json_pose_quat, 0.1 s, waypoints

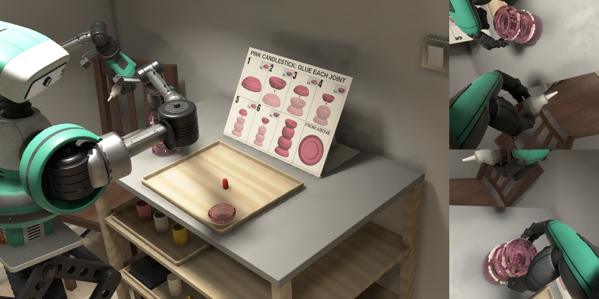R 542 156 964, 0 0 -100, 71 70 0, 74, tips 15 2 124, 24 91 126, 6 91 126, -10 42 56, -22 42 51. L 526 344 1022, 13 62 -78, -42 74 52, 26, tips 14 -24 124, 24 -65 125, 6 -65 125, -10 -43 56, -22 -42 51. Base. Camera -416 -1325 1821, 55 67 -50, 74 -67 -9
{"right": {"position": [0.542, 0.156, 0.964], "rotation": [0.001, -0.386, -0.923, 0.002], "gripper": 0.074, "thumb": [0.015, 0.002, 0.124], "index": [0.024, 0.091, 0.126], "middle": [0.006, 0.091, 0.126], "ring": [-0.010, 0.042, 0.056], "little": [-0.022, 0.042, 0.051]}, "left": {"position": [0.526, 0.344, 1.022], "rotation": [0.131, -0.185, 0.924, 0.309], "gripper": 0.026, "thumb": [0.014, -0.024, 0.124], "index": [0.024, -0.065, 0.125], "middle": [0.006, -0.065, 0.125], "ring": [-0.010, -0.043, 0.056], "little": [-0.022, -0.042, 0.051]}, "base": [0.000, 0.000, 0.000]}

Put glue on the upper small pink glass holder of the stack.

{"right": {"position": [0.542, 0.156, 0.969], "rotation": [0.000, -0.382, -0.924, 0.001], "gripper": 0.092, "thumb": [0.015, -0.008, 0.124], "index": [0.024, 0.100, 0.126], "middle": [0.006, 0.101, 0.126], "ring": [-0.010, 0.042, 0.059], "little": [-0.022, 0.041, 0.054]}, "left": {"gripper": 0.011, "thumb": [0.017, -0.044, 0.119], "index": [0.022, -0.054, 0.121], "middle": [0.006, -0.055, 0.122], "little": [-0.021, -0.041, 0.051]}, "base": [0.000, 0.000, -0.001]}
